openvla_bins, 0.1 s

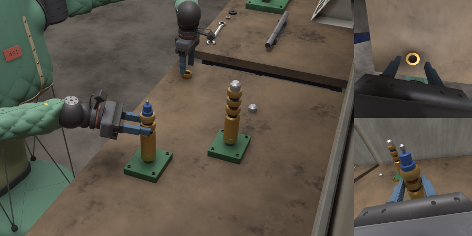R -82 21 1323, 98 18 9, -3 57 -82, 42. L 37 -192 1808, -2 82 57, -43 51 -75, 63. Camera 914, 2 -82 -57

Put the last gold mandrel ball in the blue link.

128 128 128 128 128 128 75 128 134 132 128 128 128 145
